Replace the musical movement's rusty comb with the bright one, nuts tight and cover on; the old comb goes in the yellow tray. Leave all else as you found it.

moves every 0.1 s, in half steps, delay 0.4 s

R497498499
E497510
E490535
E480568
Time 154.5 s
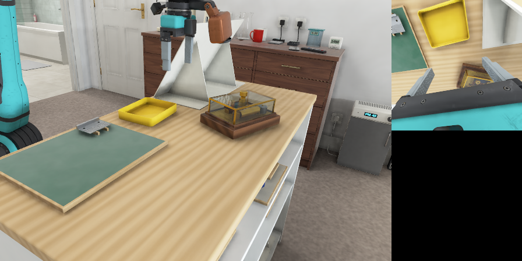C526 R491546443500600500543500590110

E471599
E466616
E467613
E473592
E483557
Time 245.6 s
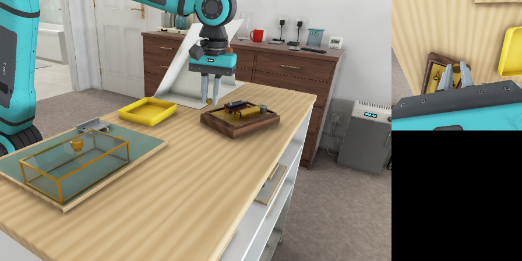C526 R511565423500600501408500539018

R361522471498636499500
R372542479500626502500
R400564487500598502500
R432576490500566502500
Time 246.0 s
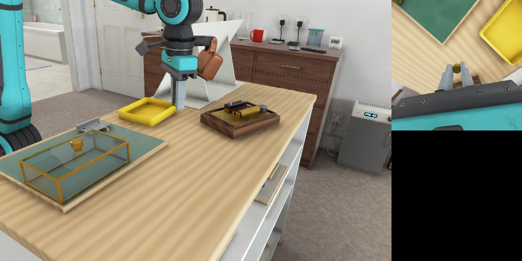C526 R490565413500600500465500594018

R464570494498534501500
R483556497
R493536499
R497520499
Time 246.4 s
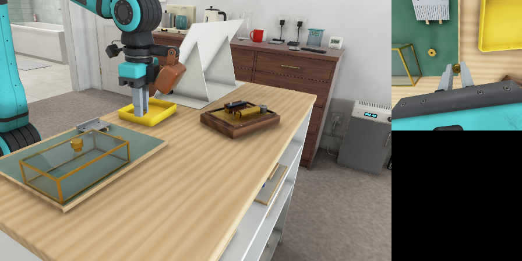C526 R469571409500600501535499594018

hold
hold
hold
R498498501
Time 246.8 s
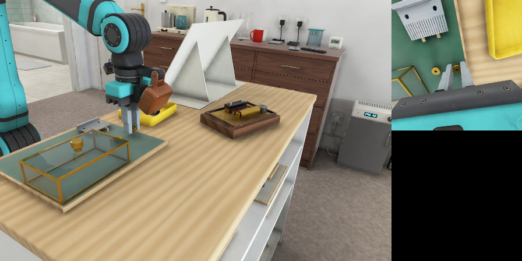C526 R465581408500600500549500587018

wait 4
R499498503
hold
hold
hold
R500498500500500500515
hold
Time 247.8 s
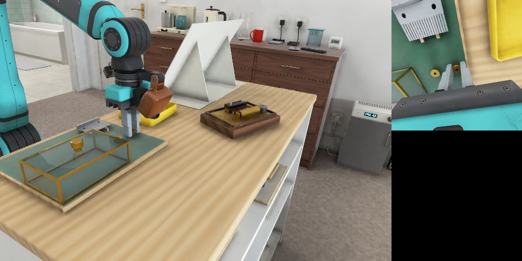C526 R465583408500600500549500587018

hold
hold
R498496501
R498488501
R498476501
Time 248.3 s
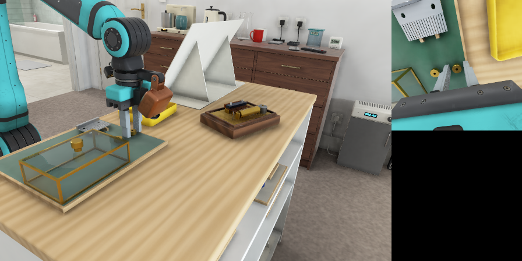C526 R465583408500600500549500587033

R505446502500502500500
R518420508500504500500
R550408527500508500500
R582416547500514500500
R616442567500518500500
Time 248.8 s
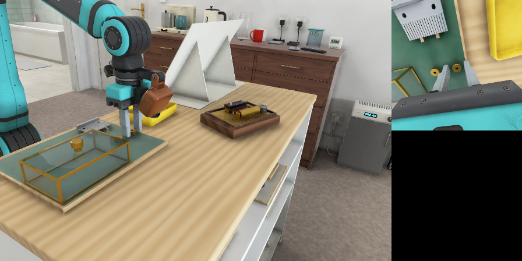C526 R465582408500600500549500587033

R635468575500520500540
R642488579500522500540
R642498579502522499540
R641504577502522499530
